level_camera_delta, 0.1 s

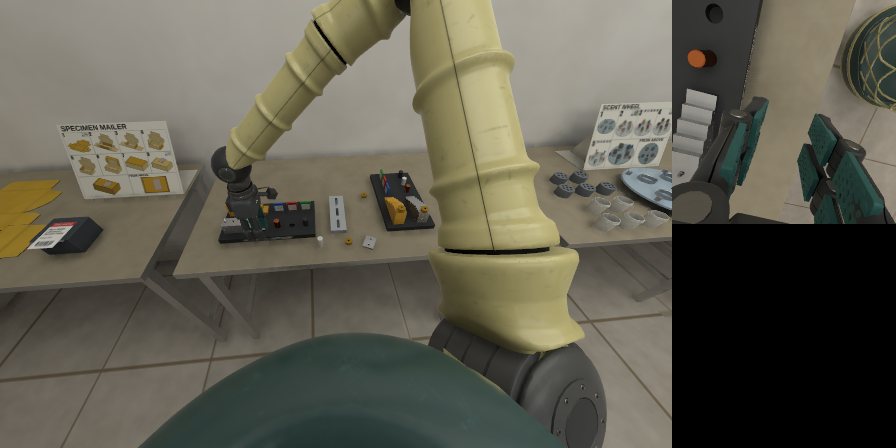R -244 522 458, 0 100 0, 6 0 -100, 40. Base. Head -28 47. Camera 653, 0 73 68, 100 0 0

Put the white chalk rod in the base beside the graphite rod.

R564518513500499500500 B500500500 E500500
